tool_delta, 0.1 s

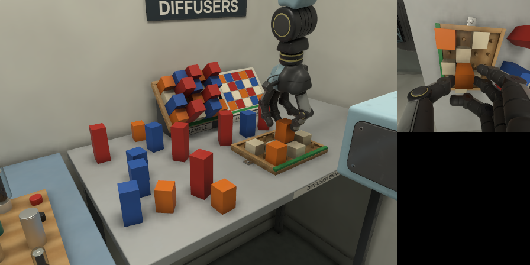R 252 317 799, 8 99 14, -56 -7 82, 34, tips 0 -29 176, 30 37 178, 0 29 179, -30 -17 149. Base. Camera 1286, -1 40 92, 100 2 0

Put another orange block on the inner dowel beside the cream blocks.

R500499504500500500486t500509497i500499500m500486496r500500499
